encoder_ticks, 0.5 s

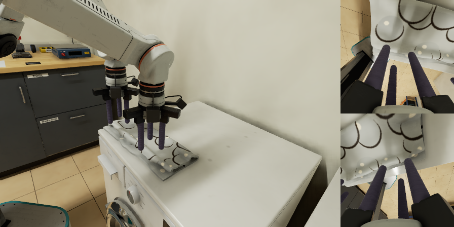R joints 122 -8 32 65 -5 -73 -18, 695 29 82, 0 1 -100, 96 -26 -1, 50. L joints 147 5 15 111 -8 -46 112, 554 161 79, 0 0 -100, 97 -26 0, 50. Torso joints 692. Camera 777 -424 406, -6 90 -44, 99 10 6
3438,1963,2407,2787,1993,1217,1840,50,3720,2110,2219,3307,1956,1523,3327,50,692

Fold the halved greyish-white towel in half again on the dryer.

3430,1961,2404,2788,1989,1226,1837,53,3710,2106,2217,3307,1953,1535,3324,53,692
